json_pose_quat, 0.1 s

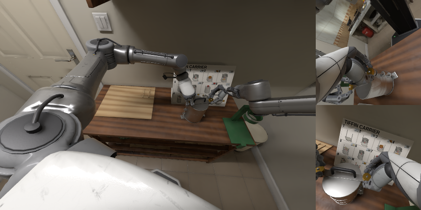R 659 -83 175, -11 32 -94, 95 31 -1, 25, tips 15 28 134, 26 69 136, 7 70 135, -11 46 61. L 575 47 176, 22 -26 -94, 77 64 0, 18, tips 16 -32 134, 26 -67 135, 6 -66 135, -11 -47 60. Base. Head 25 51. Camera 126 32 659, 57 27 -78, 43 -90 0
{"right": {"position": [0.659, -0.083, 0.175], "rotation": [0.142, -0.579, -0.797, -0.098], "gripper": 0.025, "thumb": [0.015, 0.028, 0.134], "index": [0.026, 0.069, 0.136], "middle": [0.007, 0.070, 0.135], "ring": [-0.011, 0.046, 0.061]}, "left": {"position": [0.575, 0.047, 0.176], "rotation": [0.156, 0.417, 0.892, -0.073], "gripper": 0.018, "thumb": [0.016, -0.032, 0.134], "index": [0.026, -0.067, 0.135], "middle": [0.006, -0.066, 0.135], "ring": [-0.011, -0.047, 0.060]}, "base": [0.000, 0.000, 0.000], "head": [0.440, 0.890]}

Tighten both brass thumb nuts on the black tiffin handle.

{"right": {"rotation": [0.149, -0.518, -0.838, -0.087], "gripper": 0.040, "thumb": [0.014, 0.021, 0.134], "index": [0.026, 0.080, 0.136], "middle": [0.007, 0.080, 0.135], "ring": [-0.011, 0.045, 0.067]}, "left": {"rotation": [0.157, 0.418, 0.892, -0.073], "gripper": 0.003, "thumb": [0.012, -0.061, 0.122], "index": [0.023, -0.050, 0.129], "middle": [0.005, -0.052, 0.128], "ring": [-0.011, -0.046, 0.061]}}
